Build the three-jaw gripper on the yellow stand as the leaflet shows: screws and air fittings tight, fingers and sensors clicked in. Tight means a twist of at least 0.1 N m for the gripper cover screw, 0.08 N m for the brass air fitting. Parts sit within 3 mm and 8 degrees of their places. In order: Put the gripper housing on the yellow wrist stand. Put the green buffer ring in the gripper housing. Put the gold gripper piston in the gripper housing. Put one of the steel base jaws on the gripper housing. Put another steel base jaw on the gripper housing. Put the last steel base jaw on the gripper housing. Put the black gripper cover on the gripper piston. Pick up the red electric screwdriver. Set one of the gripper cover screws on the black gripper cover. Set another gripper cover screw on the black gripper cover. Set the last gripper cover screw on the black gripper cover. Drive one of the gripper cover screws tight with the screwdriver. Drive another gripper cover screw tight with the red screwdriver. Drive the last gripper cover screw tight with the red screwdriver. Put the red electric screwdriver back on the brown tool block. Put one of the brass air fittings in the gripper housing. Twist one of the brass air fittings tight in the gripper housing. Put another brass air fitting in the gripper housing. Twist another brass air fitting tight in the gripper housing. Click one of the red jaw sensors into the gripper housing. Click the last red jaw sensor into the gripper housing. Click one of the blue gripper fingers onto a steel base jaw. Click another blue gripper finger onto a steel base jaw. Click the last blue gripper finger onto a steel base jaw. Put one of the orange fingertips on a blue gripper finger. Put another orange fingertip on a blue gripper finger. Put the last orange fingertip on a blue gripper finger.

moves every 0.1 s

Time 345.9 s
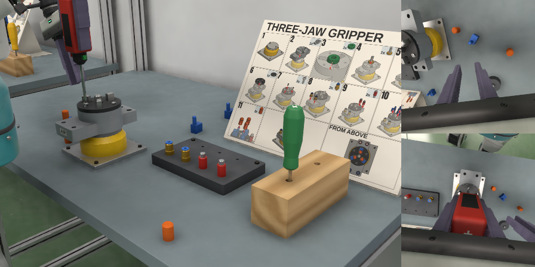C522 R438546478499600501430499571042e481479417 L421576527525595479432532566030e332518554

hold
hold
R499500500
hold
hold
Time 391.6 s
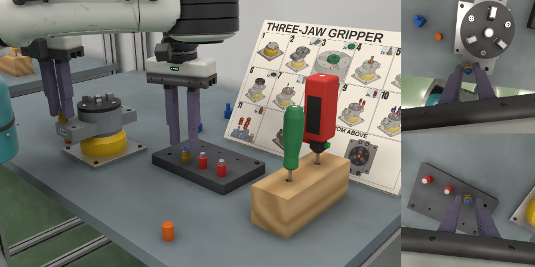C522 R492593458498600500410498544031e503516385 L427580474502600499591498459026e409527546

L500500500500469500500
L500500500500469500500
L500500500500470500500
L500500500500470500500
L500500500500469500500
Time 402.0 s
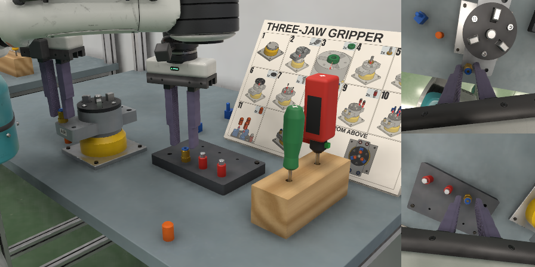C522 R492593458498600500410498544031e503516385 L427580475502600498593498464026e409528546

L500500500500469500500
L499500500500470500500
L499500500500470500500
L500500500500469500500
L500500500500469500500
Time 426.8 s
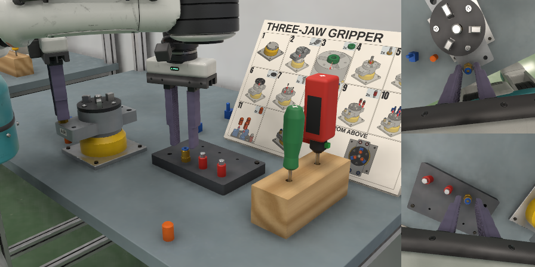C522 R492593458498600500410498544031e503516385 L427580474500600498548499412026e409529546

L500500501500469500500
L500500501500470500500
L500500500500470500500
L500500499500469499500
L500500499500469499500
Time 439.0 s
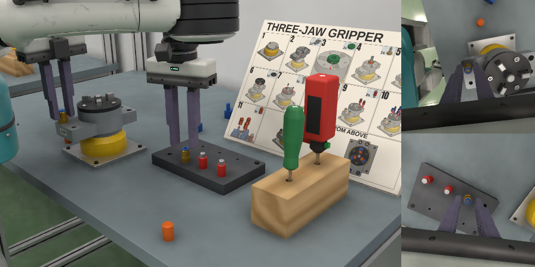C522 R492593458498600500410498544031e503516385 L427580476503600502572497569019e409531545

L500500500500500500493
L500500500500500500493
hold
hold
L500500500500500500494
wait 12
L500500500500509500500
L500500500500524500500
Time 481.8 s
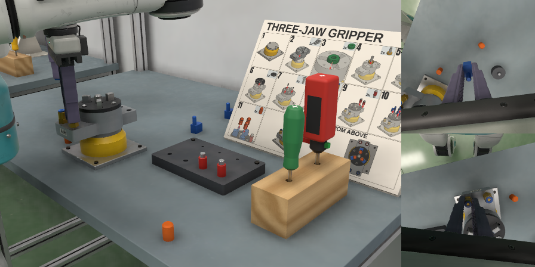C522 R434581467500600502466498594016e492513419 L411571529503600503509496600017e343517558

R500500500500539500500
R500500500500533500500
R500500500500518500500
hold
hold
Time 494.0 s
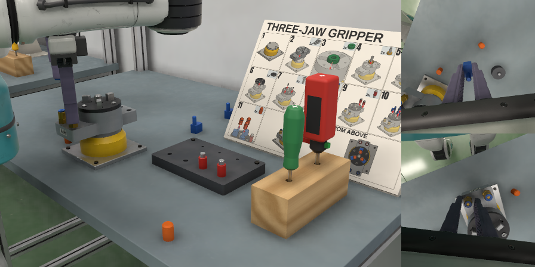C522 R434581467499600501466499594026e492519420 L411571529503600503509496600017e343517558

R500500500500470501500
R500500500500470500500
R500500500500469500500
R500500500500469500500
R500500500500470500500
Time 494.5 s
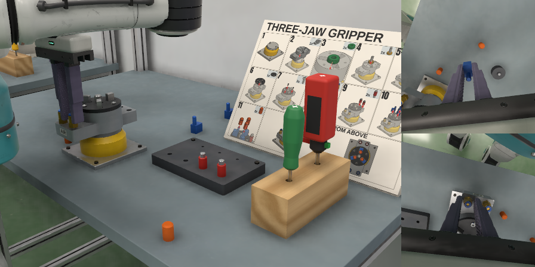C522 R434581467498600500420498560026e492519420 L411571529503600503509496600017e343517558

R500500500500470500500
R500500500500469500500
R500500500500469500500
R500500500500470500500
R501500500500470500500
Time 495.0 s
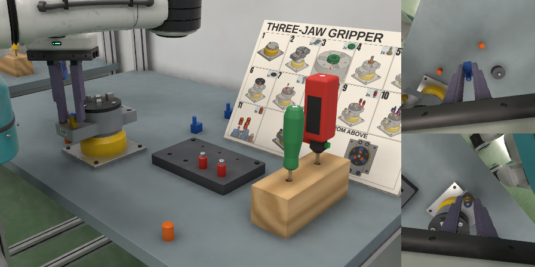C522 R434581467498600499400498506026e491520420 L411571529503600503509496600017e343517558

R501500500500469500500
R500500500500469500500
R500500500500470500500
R500500500500470500500
R500500500500469500500
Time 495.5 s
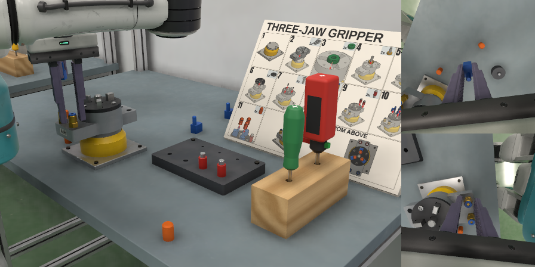C522 R434581467498600498413498451026e491520420 L411571529503600503509496600017e343517558

R500500500500469500500
R500500500500470500500
R500500500500470500500
R500500500500469501500
R500500500500469501500
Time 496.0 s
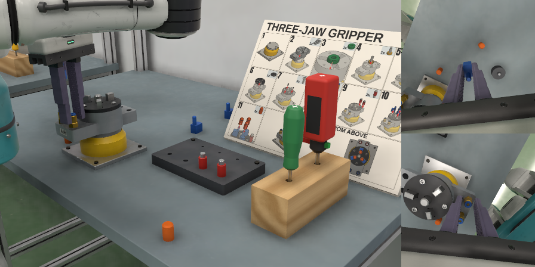C522 R434581467499600497455497411026e491520420 L411571529503600503509496600017e343517558

R501500500500470500500
R500500500500475500500
R500500499500486500500
hold
R500500500
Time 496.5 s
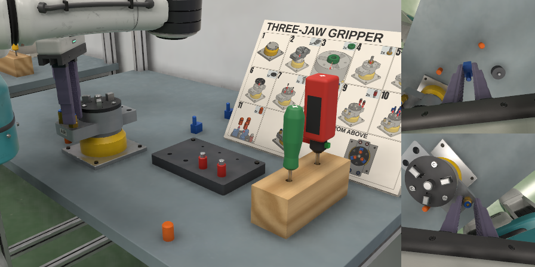C522 R434581467500600497489497401026e492520420 L411571529503600503509496600017e343517558

hold
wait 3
R499500500500500500493
hold
hold
R500500500500500500493
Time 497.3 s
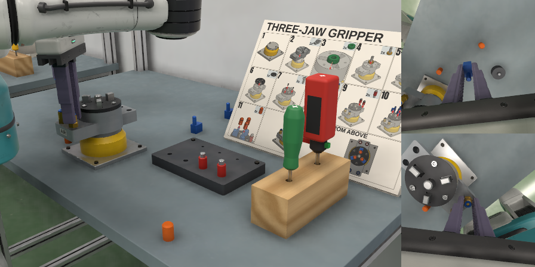C522 R434581467500600497489497401016e491520420 L411571529503600503509496600017e343517558

hold
R500500500500500500494
hold
R500500500500500500494
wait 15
R500500500500506500500
R500500500500522500500
R500500500500534500500
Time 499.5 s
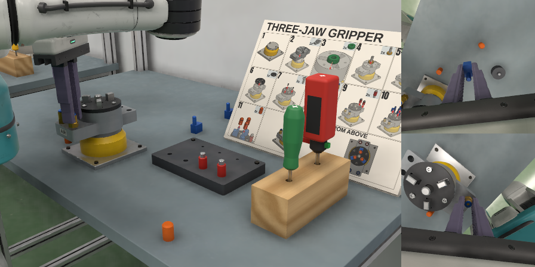C522 R434581467499600497467497405016e491520420 L411571529503600503509496600017e343517558

R500500500500539499500
R500500500500540499500
R500500500500539500500
R500500500500539500500
R500500500500540500500
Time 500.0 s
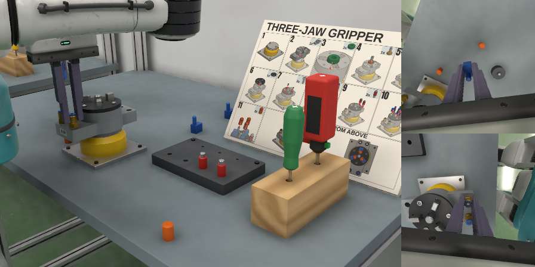C522 R434581467498600498412498453016e491521420 L411571529503600503509496600017e343517558

R500500500500540500500
R500500500500539500500
R500500500500539500500
R500500500500540500500
R500500500500540500500
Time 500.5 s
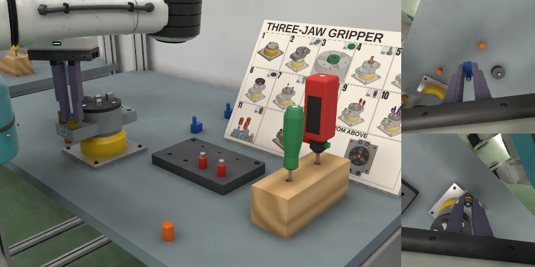C522 R434581467498600500403498526016e491521420 L411571529503600503509496600017e343517558

R500500500500539499500
R500500500500539499500
R500500500500539500500
R500500500500540500500
R500500500500540500500
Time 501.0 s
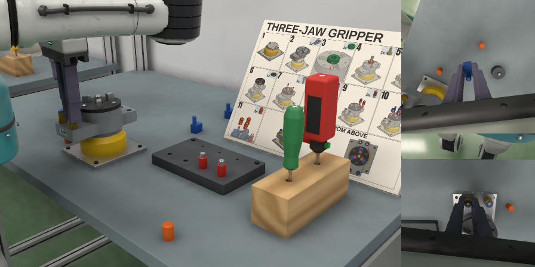C522 R434581467499600501446499584016e491522420 L411571529503600503509496600017e343517558

R500500500500539500500
R500500500500539500500
R500500500500540500500
R500500500500533500500
R500500500500518500500
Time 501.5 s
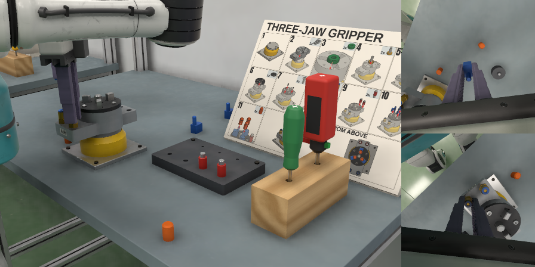C522 R434581467500600502510499600016e492523419 L411571529503600503509496600017e343517558

hold
hold
R500500500500500500515
R500500500500500500510
hold
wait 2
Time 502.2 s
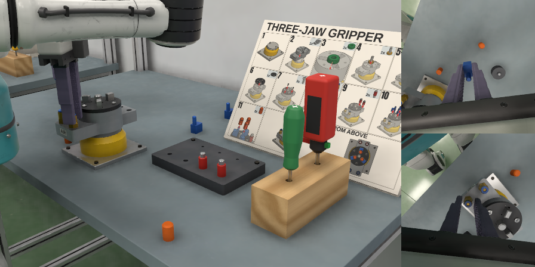C522 R434581467500600502512499599026e492523419 L411571529503600503509496600017e343517558

hold
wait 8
R500500500500495500500
R500500500500483500500
R500500500500474500500
R500500500500470500500
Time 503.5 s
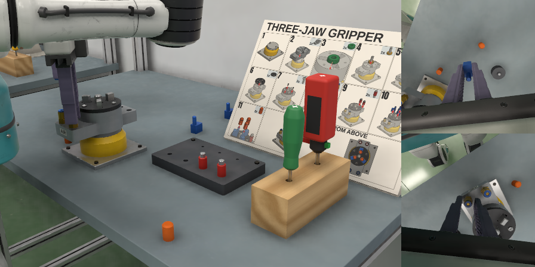C522 R434581467499600501484498599026e492523419 L411571529503600503509496600017e343517558

R500500500500469500500
R499500500500469500500
R500500500500470500500
R500500500500470501500
R501500500500470501500
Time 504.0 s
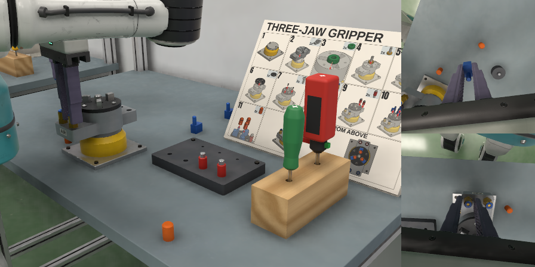C522 R434581467498600501432498573026e491523419 L411571529503600503509496600017e343517558

R500500500500469500500
R500500500500469500500
R500500500500470500500
R500500500500470500500
R500500500500469500500
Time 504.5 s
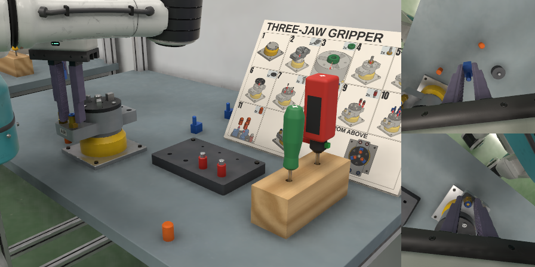C522 R434581467497600499403498524026e491523420 L411571529503600503509496600017e343517558

R500500500500469500500
R500500500500470500500
R500500500500470500500
R500500500500469500500
R500500500500469500500
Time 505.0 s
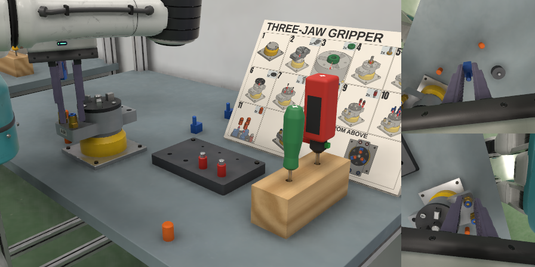C522 R434581467498600498406497466026e491523420 L411571529503600503509496600017e343517558

R501500500500470500500
R501500500500470500500
R500500500500469500500
R500500500500469500500
R500500500500470500500
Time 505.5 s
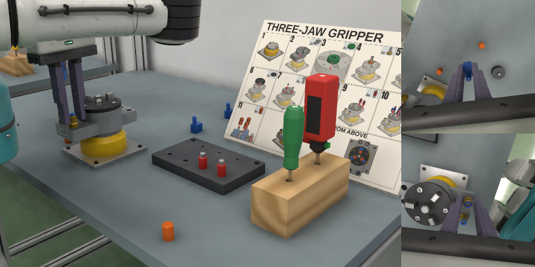C522 R434581467499600497440497420026e491522420 L411571529503600503509496600017e343517558

R500500500500470500500
R500500500500469500500
R500500500500469501500
R500500500500474501500
R500500500500486500500
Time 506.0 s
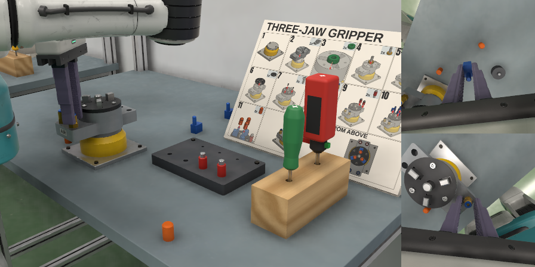C522 R434581467500600497488497401026e491522420 L411571529503600503509496600017e343517558

hold
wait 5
R500500500500500500493
hold
hold
R500500500500500500493
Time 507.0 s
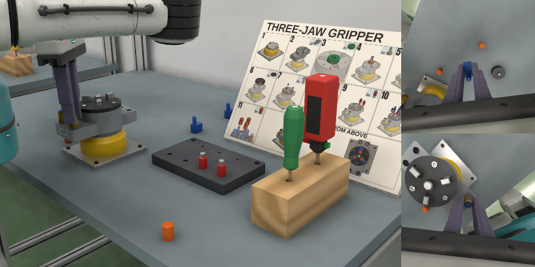C522 R434581467501600497489497401019e491522420 L411571529503600503509496600017e343517558

hold
R500500500500500500494
hold
R500500500500500500494
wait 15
R500500500500507500500
R500500500500522500500
R500500500500534500500
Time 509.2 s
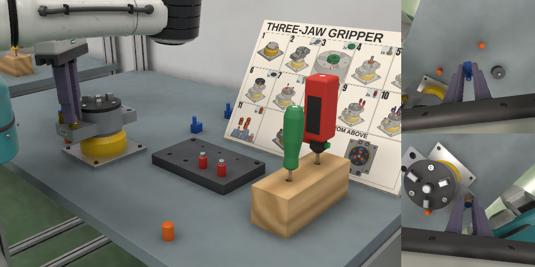C522 R434581467500600497474497404016e491522420 L411571529503600503509496600017e343517558

R500500500500539500500
R500500500500539500500
R500500500500539499500
R499500500500540499500
R499500500500540500500
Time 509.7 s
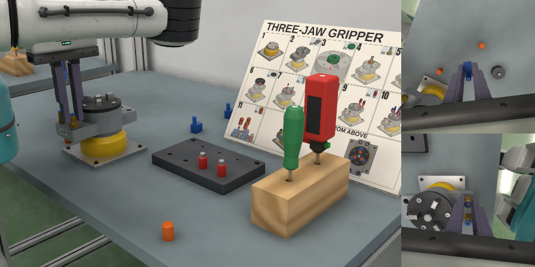C522 R434581467499600497416498447016e491523420 L411571529503600503509496600017e343517558

R499500500500539500500
R500500500500539500500
R500500500500540500500
R500500500500540500500
R500500500500539500500
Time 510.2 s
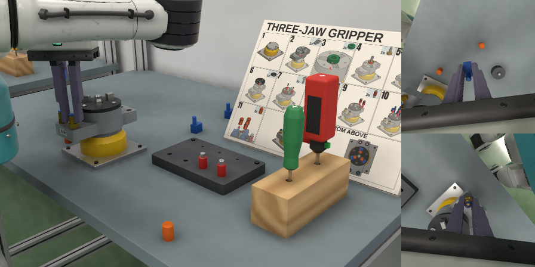C522 R434581467498600499402498518016e491524420 L411571529503600503509496600017e343517558

R500500500500539500500
R500500500500540499500
R500500500500540499500
R500500500500539500500
R500500500500539500500
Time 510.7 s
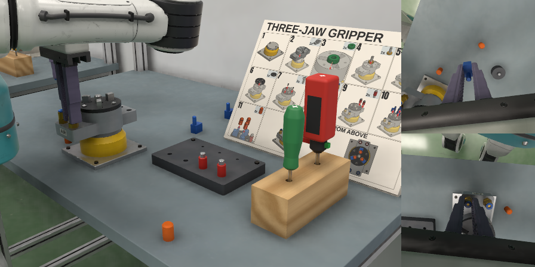C522 R434581467498600501440498580016e491525420 L411571529503600503509496600017e343517558

R500500500500539500500
R500500500500540499500
R500500500500540499500
R500500500500533500500
R500500500500518500500
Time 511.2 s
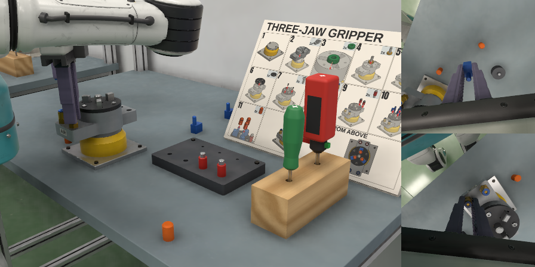C522 R434581467500600502507499600016e491526419 L411571529503600503509496600017e343517558

hold
hold
R500500500500500500515
R500500500500500500510
hold
hold
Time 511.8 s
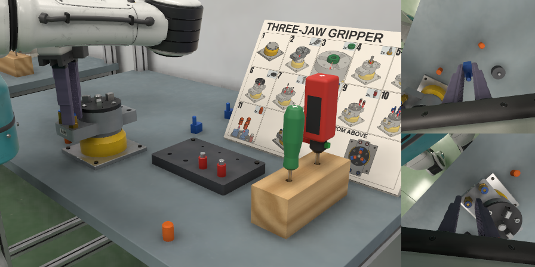C522 R434581467500600502512499599031e491527420 L411571529503600503509496600017e343517558

hold
hold
hold
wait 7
R500500500500495500500
R500500500500483500500
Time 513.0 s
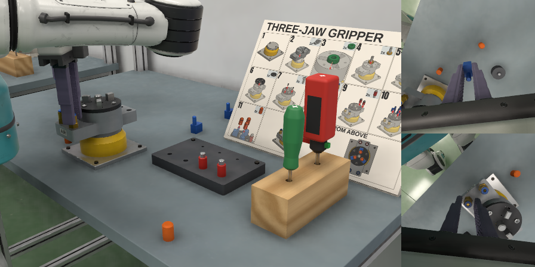C522 R434581467500600502509499600026e491526420 L411571529503600503509496600017e343517558

R500500500500474500500
R500500500500470500500
R500500500500469500500
R500500500500469500500
R500500500500470501500
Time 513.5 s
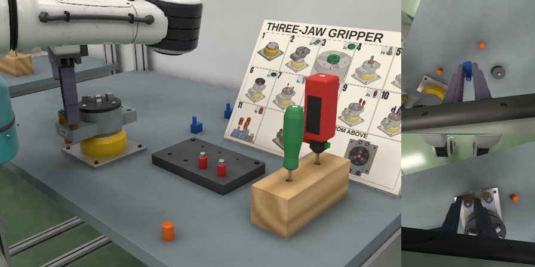C522 R434581467499600501456498590026e491526420 L411571529503600503509496600017e343517558

R500500500500470501500
R500500500500470500500
R500500500500469500500
R500500500500469500500
R501500500500470500500
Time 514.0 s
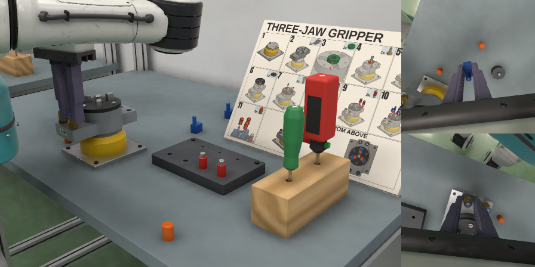C522 R434581467498600500414498551026e491525420 L411571529503600503509496600017e343517558

R500500500500470500500
R500500500500469500500
R500500500500469500500
R500500499500470500500
R500500499500470500500
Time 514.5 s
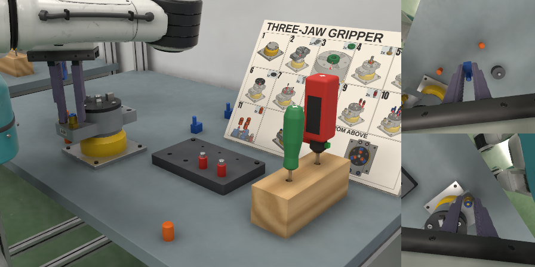C522 R434581467498600499400498495026e491525420 L411571529503600503509496600017e343517558

R500500500500469500500
R500500500500469500500
R500500500500469500500
R500500500500470500500
R500500500500470500500
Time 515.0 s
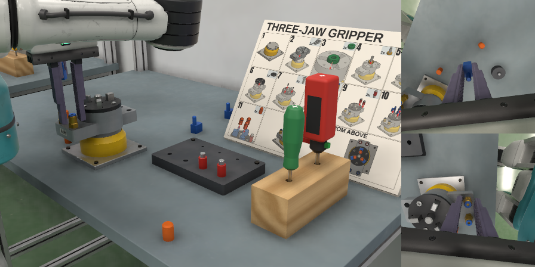C522 R434581467499600498419498441026e491524420 L411571529503600503509496600017e343517558

R500500500500469500500
R500500501500469500500
R501500501500470500500
R501500500500470500500
R500500500500469500500
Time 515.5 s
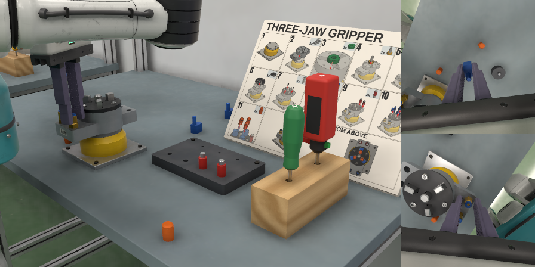C522 R434581467500600497465497407026e491524420 L411571529503600503509496600017e343517558

R500500500500474500500
R500500500500486500500
hold
hold
hold
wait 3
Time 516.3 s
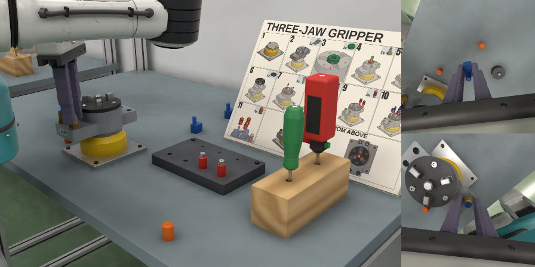C522 R434581467501600497488497401026e491524420 L411571529503600503509496600017e343517558

R500500499500500500493
hold
R500500500
R500500500500500500493
hold
R500500500499500500494
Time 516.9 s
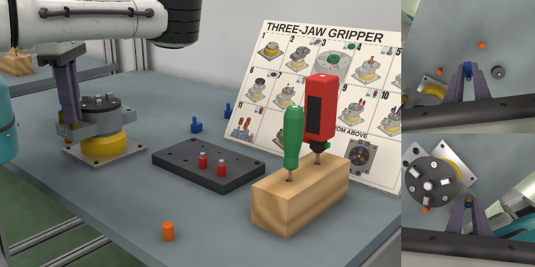C522 R434581467501600497488497401016e491524420 L411571529503600503509497600017e343517558

hold
R500500500500500500494
hold
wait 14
R500500500500506500500
R500500500500522500500
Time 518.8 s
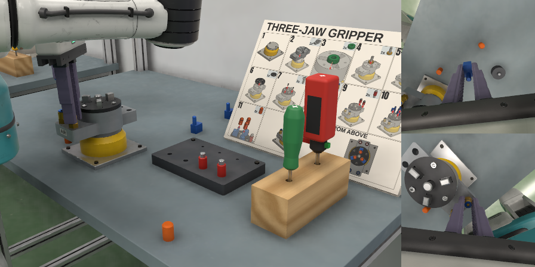C522 R434581467501600497485497401016e491524420 L411571529503600503509496600017e343517558

R500500500500535500500
R500500500500539500500
R500500500500539500500
R500500500500539500500
R499500500500539499500
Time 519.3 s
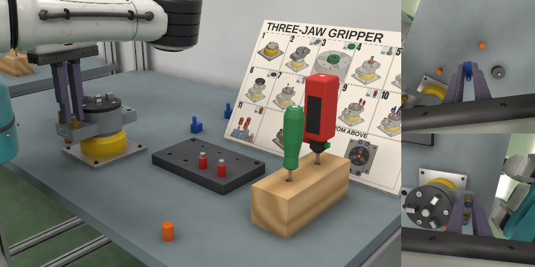C522 R434581467498600497424497435016e491525420 L411571529503600503509496600017e343517558

R499500500500540499500
R499500500500540500500
R499500500500539500500
R500500500500539500500
R500500500500540500500
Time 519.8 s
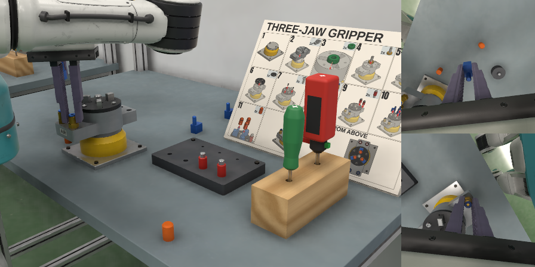C522 R434581467498600498400498503016e491526420 L411571529503600503509496600017e343517558

R500500500500540500500
R500500500500539500500
R500500500500539499500
R500500500500540499500
R500500500500540499500
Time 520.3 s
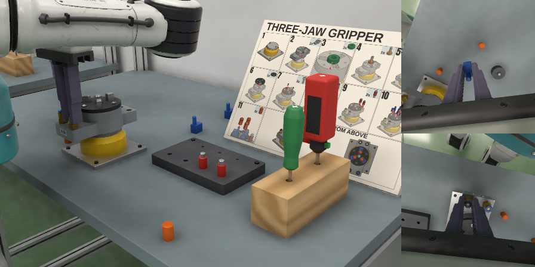C522 R434581467498600500429499571016e491527420 L411571529503600503509496600017e343517558

R500500500500539500500
R500500500500539500500
R500500500500540499500
R500500500500540499500
R500500500500533500500
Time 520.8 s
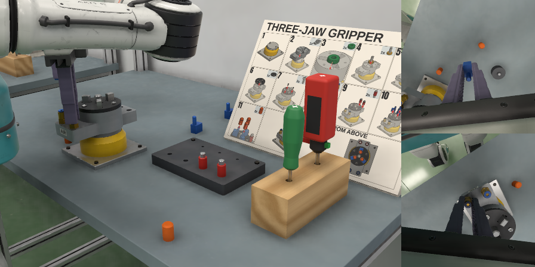C522 R434581467500600501496499600016e490529420 L411571529503600503509496600017e343517558

R500500500500518500500
hold
hold
R500500500500500500514
R500500500500500500510
hold
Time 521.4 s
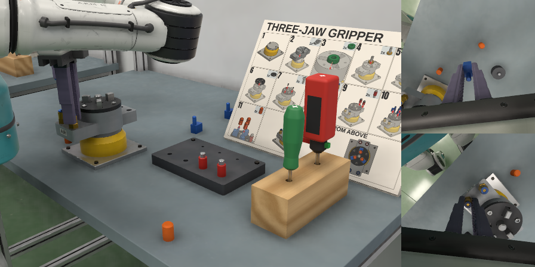C522 R434581467500600501512499599022e490529420 L411571529503600503509496600017e343517558

hold
hold
hold
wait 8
R500500500500495500500
R500500500500483500500
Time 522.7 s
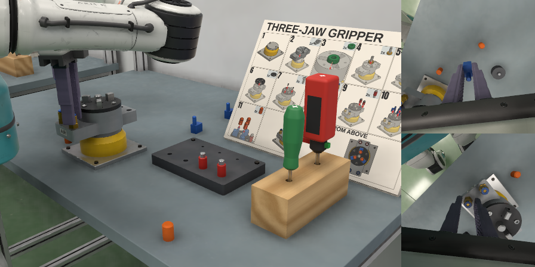C522 R434581467500600501506499600026e490529420 L411571529503600503509496600017e343517558

R500500500500474500500
R500500500500470500500
R500500500500469500500
R500500500500469501500
R500500500500470501500
